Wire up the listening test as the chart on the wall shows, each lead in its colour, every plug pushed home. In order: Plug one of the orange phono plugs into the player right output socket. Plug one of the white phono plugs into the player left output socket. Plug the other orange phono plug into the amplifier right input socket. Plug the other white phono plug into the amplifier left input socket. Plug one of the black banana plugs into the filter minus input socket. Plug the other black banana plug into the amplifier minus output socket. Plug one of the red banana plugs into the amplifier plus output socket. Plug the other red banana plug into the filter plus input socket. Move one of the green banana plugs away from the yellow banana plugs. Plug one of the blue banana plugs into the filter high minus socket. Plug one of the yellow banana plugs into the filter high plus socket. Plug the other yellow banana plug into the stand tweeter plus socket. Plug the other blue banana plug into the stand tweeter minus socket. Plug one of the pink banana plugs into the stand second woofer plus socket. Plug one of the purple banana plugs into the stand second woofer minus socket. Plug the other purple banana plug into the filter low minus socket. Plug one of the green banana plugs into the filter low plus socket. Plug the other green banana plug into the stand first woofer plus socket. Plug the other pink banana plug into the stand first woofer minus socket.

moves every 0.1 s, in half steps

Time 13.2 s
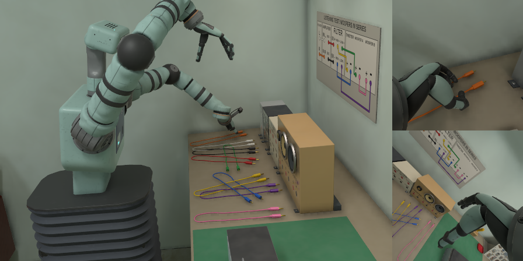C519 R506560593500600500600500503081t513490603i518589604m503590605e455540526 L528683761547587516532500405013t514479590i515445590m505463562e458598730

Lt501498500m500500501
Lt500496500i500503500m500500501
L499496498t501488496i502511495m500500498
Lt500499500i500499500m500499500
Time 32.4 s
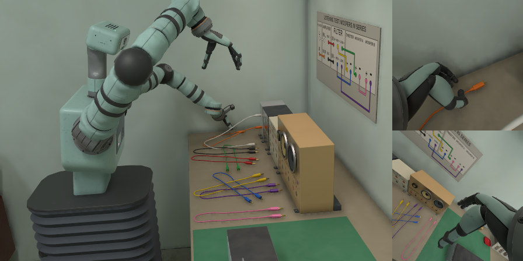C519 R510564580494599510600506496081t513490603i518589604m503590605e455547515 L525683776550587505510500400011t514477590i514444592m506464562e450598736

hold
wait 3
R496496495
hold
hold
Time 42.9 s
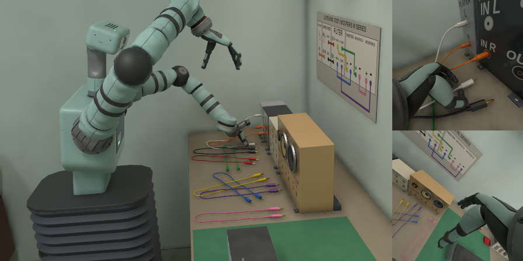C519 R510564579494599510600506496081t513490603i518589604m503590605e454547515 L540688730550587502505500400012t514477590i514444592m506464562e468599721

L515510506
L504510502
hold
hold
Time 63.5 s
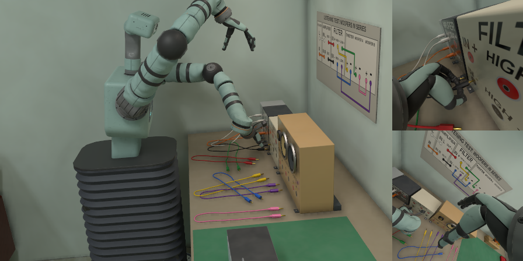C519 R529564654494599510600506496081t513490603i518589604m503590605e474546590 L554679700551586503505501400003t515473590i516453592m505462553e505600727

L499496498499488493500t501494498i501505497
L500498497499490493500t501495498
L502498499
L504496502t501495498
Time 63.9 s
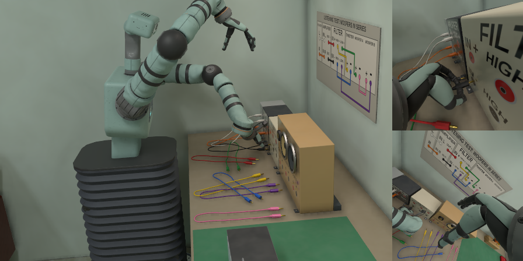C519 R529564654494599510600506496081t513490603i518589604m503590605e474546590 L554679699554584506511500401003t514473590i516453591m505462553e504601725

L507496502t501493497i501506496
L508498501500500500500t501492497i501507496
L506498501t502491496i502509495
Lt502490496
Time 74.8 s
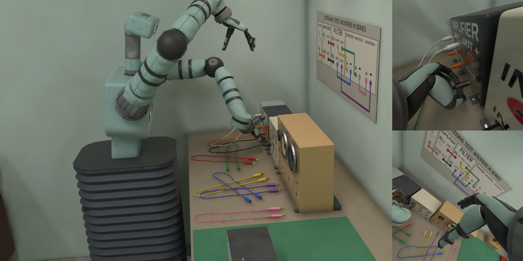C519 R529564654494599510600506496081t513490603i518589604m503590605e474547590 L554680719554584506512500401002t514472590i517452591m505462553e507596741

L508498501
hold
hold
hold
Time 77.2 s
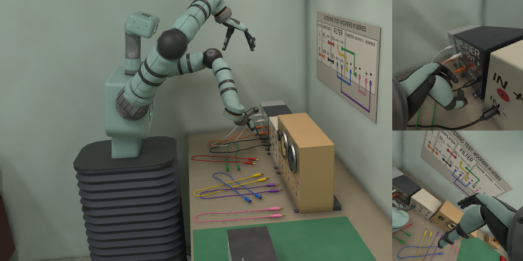C519 R529564654494599510600506496081t513490603i518589604m503590605e474546590 L548668712554584499498500400011t513477590i514444591m505464559e506587741

L446490443501532504500m500500504
L447506442501534504500
L448522444501534504500
L451534447500532503500
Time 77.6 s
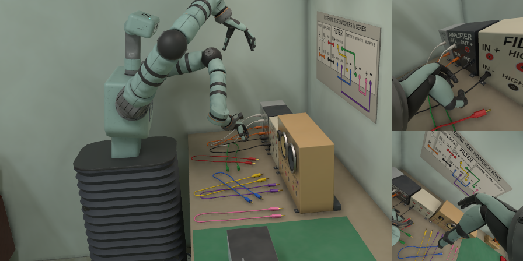C519 R529564654494599510600506496081t513490603i518589604m503590605e474546590 L536671698549586486473500404011t514477591i514444591m505464562e505585735

L460544458500526503500
L469548471500520503500
L480540485500512500500m500500501
L491528495500504500500
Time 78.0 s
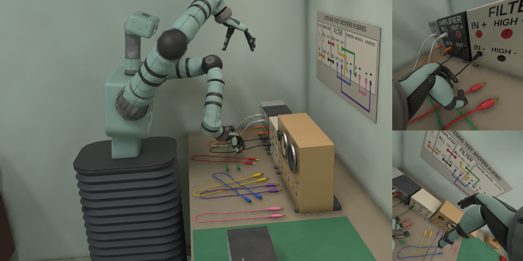C519 R529564654494599510600506496081t513490603i518589604m503590605e474546590 L531680692546586481461500408011t514477591i514444591m505464562e505592729

L497514500
hold
hold
hold
hold
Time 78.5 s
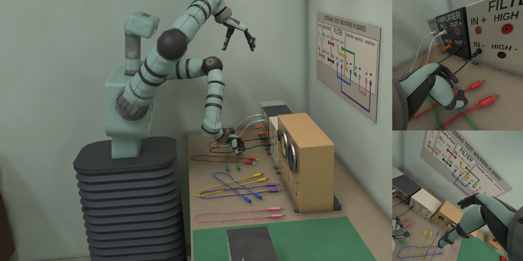C519 R529564654494599510600506496081t513490603i518589604m503590605e474546590 L531682692546587480461500408011t514477591i514444591m505464563e505593729

L498508501
L503518500
L520518497
L535514493e502528503
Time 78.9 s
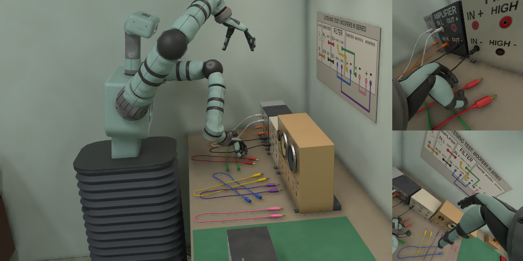C519 R529564654494599510600506496081t513490603i518589604m503590605e474546590 L534686691546587481461500408011t514477591i514444591m505464563e505597728

L532514493499498498500
L525514496
L512512499
L503508500
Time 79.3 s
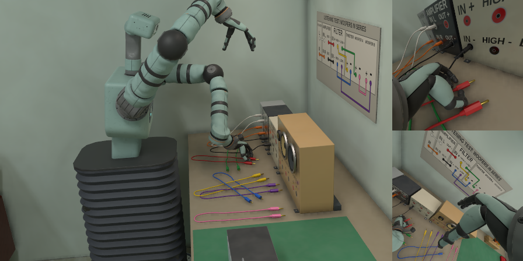C519 R529564654494599510600506496081t513490603i518589604m503590605e474547590 L539690690547586481462500408011t514477591i514444591m505464563e505602728

hold
L498500501500500500500
hold
hold
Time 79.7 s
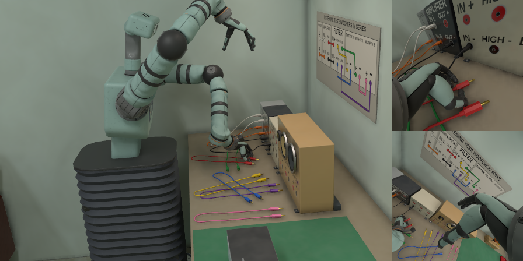C519 R529564654494599510600506496081t513490603i518589604m503590605e474547590 L539690690547586481462500408011t514477590i514444591m505464563e505602727

hold
Lt500498500i500503500
Lt501495500i501505500
hold
Li500505500
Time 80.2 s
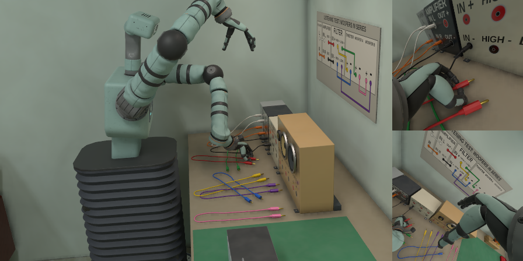C519 R529564654494599510600506496081t513490603i518589604m503590605e474547590 L539690690547586481462500408005t515473590i515448592m505464563e505602727

Lt500498500i500505500
Li500505500
Lt499503500i500501500
Lt500497498i501505497m500500499
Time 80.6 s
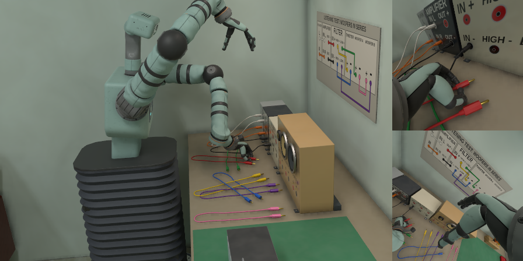C519 R529564654494599510600506496081t513490603i518589604m503590605e474547590 L539690690547586481462500408004t515474590i515451592m505464563e505602728

Lt501491496i502510495m500500497
Lt501487494i502512493
Lt501492497i502507497m500500497
Lt500495498i500504498m500500497
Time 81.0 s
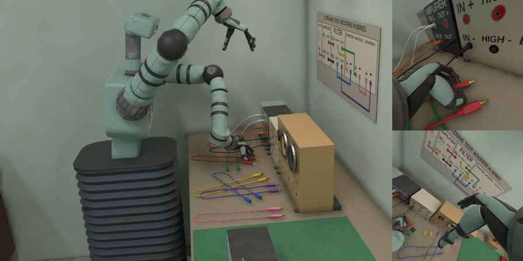C519 R529564654494599510600506496081t513490603i518589604m503590605e474547590 L539690690547586481462500408002t515472590i518453591m505464560e505602727

hold
Lm500500497
L498496501
L498482504
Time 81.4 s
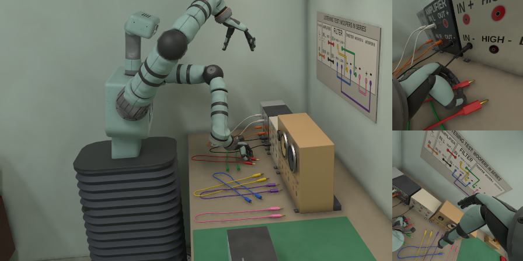C519 R529564654494599510600506496081t513490603i518589604m503590605e474547590 L539690690547586481462500408002t515472590i516453591m505464556e505602727

L498466507500498500500m500500498
L498444514500494500500
L499428528500488500500
L499422551500478500500t501494498i501506498m500499498
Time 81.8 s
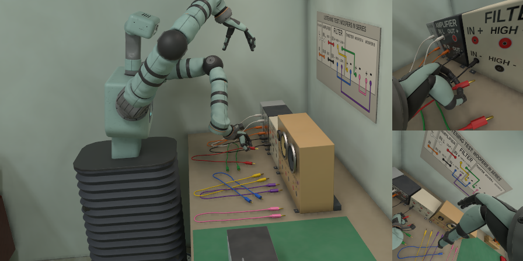C519 R529564654494599510600506496081t513490603i518589604m503590605e474547590 L539679693547586483466500406002t514472590i516453591m505464554e505593731

L501426570500470500500t501493497i501507497
L506436582500466500500t501491497i501508496
L513446584501464502500t501490496i501509495m500499499
L524462573501468502500t501489495i502510494
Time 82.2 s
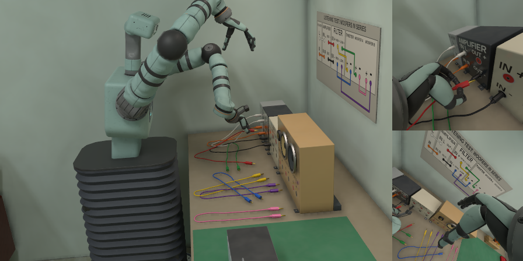C519 R529564654494599510600506496081t513490603i518589604m503590605e474547590 L542665712550587496493499400002t514472590i515453591m505462553e505581742

L534480557500474500500t502488494i503511493
L536494536500484500500t502490495i502510494
L528504516t502491496i502509496
L514504505502498499500t501492496i501507496
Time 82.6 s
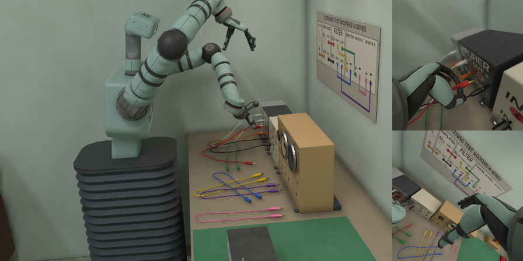C519 R529564654494599510600506496081t513490603i518589604m503590605e474547590 L549665719550587501503500400002t515472590i517453592m505462552e505582747

L501498502t501493497i500506497
Lt501495497i500505497
Li501505497
hold
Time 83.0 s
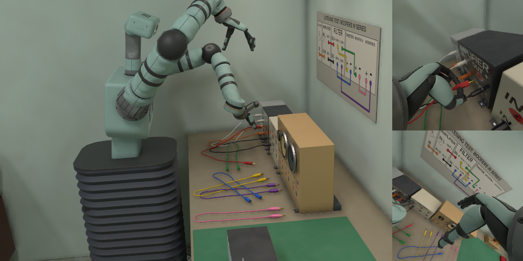C519 R529564654494599510600506496081t513490603i518589604m503590605e474547590 L549664719550587501503500400003t515473590i516453592m505462552e505582746

hold
L505498503
L509496505
L509496505
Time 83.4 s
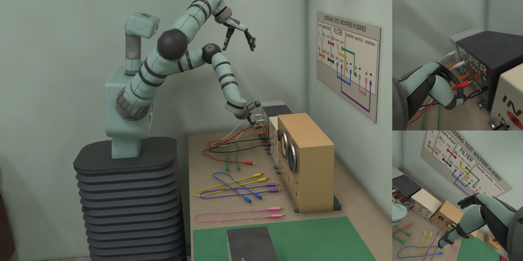C519 R529564654494599510600506496081t513490603i518589604m503590605e474547590 L551664719550587501503500400003t515473590i515453591m505462552e505582746

L507496502
L506496501
L506496501
L504498502
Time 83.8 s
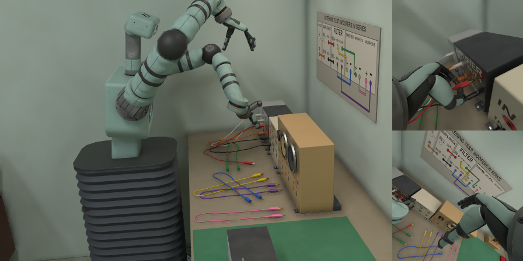C519 R529564654494599510600506496081t513490603i518589604m503590605e474547590 L552664719550587501503500400003t515473590i515453591m505462552e505582746

L504498502
L503498500500496497500
L502496499501494494500
L499496498499492493500
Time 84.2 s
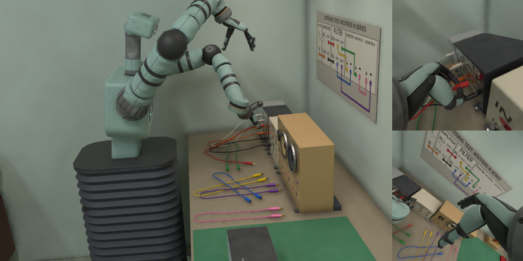C519 R529564654494599510600506496081t513490603i518589604m503590605e474547590 L553664719552585503506500400003t515473590i515453591m505462552e505583745

L499498498499492493500t500493498
L503498500t500494498i501505498e503514498
L506498501
L506498501t501493497i501507497
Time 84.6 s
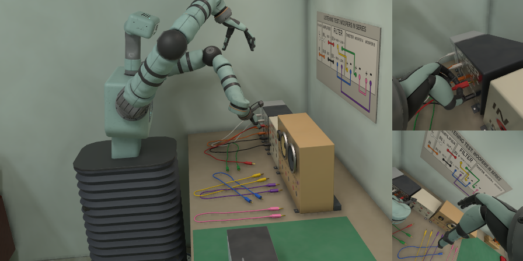C519 R529564654494599510600506496081t513490603i518589604m503590605e474547590 L554664719554584505509500400003t513472590i515453591m505462552e506584744

L507498502t502492497i502508496
L506498501t502491496i502509495
Lt502490495i502510494
Lt502489495i501511494
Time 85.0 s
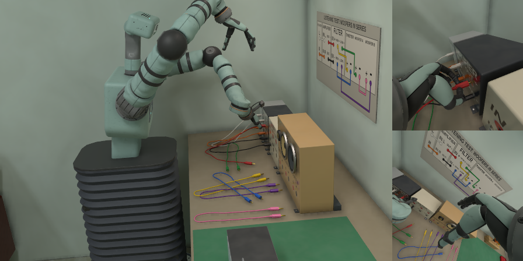C519 R529564654494599510600506496081t513490603i518589604m503590605e474547590 L555664719554584505509500400002t514472590i516453591m505462552e506585744

Lt502488494i501511493
L500496500
Lt503486493i503513492
L506498501t503481489i503518488m500500501
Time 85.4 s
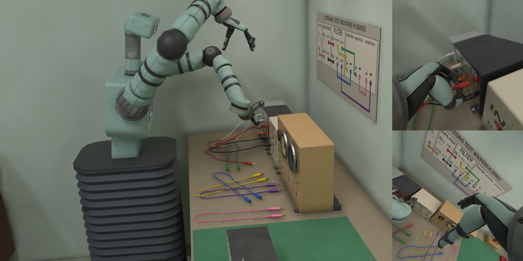C519 R529564654494599510600506496081t513490603i518589604m503590605e474547590 L555664719554584505509500400002t513472590i516453591m505462552e506585744

L508498501t504480488i504518487
L510496500i504519487
L513498500t505480488
L514498502
